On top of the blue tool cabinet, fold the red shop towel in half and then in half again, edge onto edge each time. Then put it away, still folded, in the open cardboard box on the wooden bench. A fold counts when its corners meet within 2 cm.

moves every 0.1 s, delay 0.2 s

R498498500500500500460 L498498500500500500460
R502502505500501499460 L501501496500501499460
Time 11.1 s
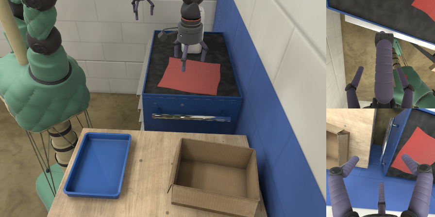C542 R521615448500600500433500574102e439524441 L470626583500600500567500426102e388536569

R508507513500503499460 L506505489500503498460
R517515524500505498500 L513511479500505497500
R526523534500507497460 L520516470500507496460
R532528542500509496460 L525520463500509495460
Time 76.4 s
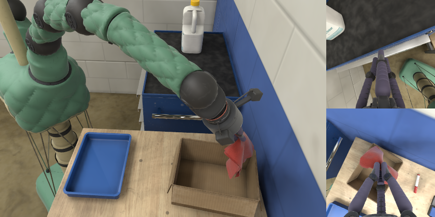C542 R551623365556581519570467436006e451555408 L468649527561579508502509400017e373538542

R509547500
R510549500
R509549500500501501500
R507549501500501502500
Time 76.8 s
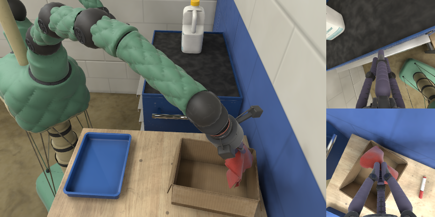C542 R554637365554582520571469436006e454564406 L468649527561579508502509400017e373538542

R499546503500501504500
R488543505500501506500
R473534508500501508500
R460527511500501511500
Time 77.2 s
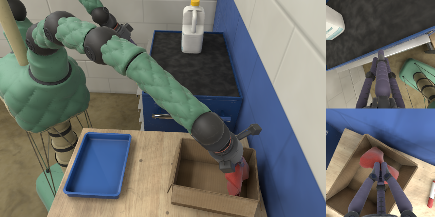C542 R556653365551583520571472436006e458575405 L468649527561579508502509400017e373538542

R454524512500501513500
R453525513500502516500
R457531512499502518500
R461535511498502520500
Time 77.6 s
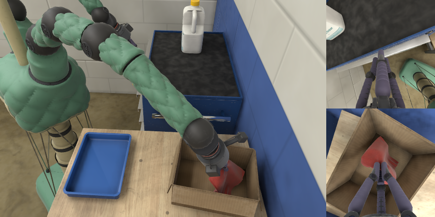C542 R545663368542589519573480435006e457573405 L468649527561579508502509400017e373538542

R467539509497502519500
R473539507495501518500
R481534505495501514500
R487526504495501510500
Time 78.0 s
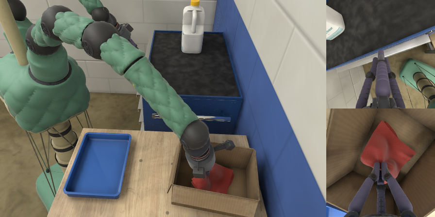C542 R534675372523596517574494433006e457572407 L468649527561579508502509400017e373538542

R492516503496501506500
hold
hold
hold
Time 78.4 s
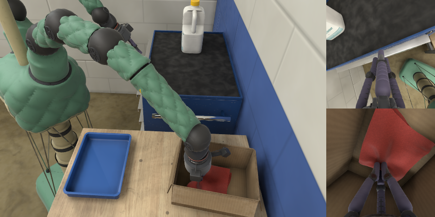C542 R530683373512598512574499433006e460577408 L468649527561579508502509400017e373538542

hold
R494499502501500504500
R490498504501500509500
R486497506501499513500
R484496507501499516500
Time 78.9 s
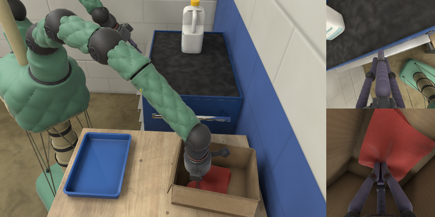C542 R530683373511599511574499433006e460577408 L468649527561579508502509400017e373538542

R484497507501499516500
R486496506501500514500
R490497504
R494497502500500505500
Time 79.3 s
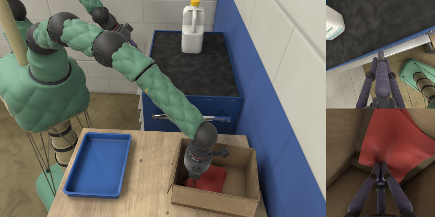C542 R526683375497599513574511433006e463580409 L468649527561579508502509400017e373538542

hold
hold
hold
hold
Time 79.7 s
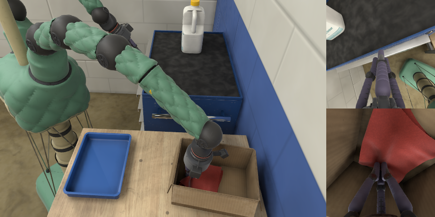C542 R524683376489598513573517433006e464583409 L468649527561579508502509400017e373538542

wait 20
R498498501500500500523
hold
hold
hold
hold
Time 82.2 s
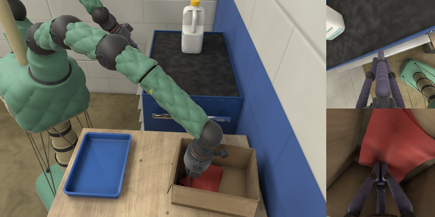C542 R524683376488598513573518434009e464583409 L468649527561579508502509400017e373538542

hold
R499495500
R500489499
R502480498501500499500
R504468497501500498500
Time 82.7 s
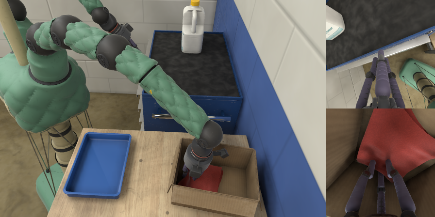C542 R524683376488598513573518434029e464583409 L468649527561579508502509400017e373538542

R506458496501500496500
R506451495502500493500
R505448494502500489500
R504445493502500485500
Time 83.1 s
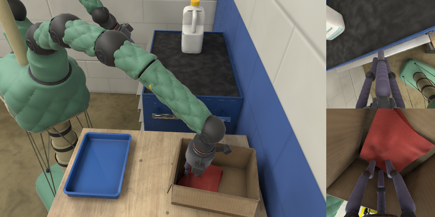C542 R525675375490599514573517434029e463579409 L468649527561579508502509400017e373538542

R503443493503500482500
R503440492503500480500
R503441492503499480500
R503446493502500481500
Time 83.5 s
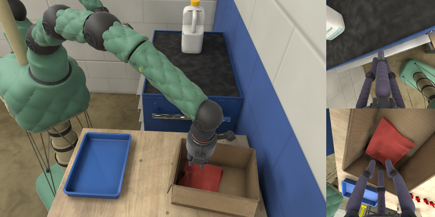C542 R527659373504599516575508434029e458565409 L468649527561579508502509400017e373538542

R502456494502500485500
R500471497501500490500
hold
hold
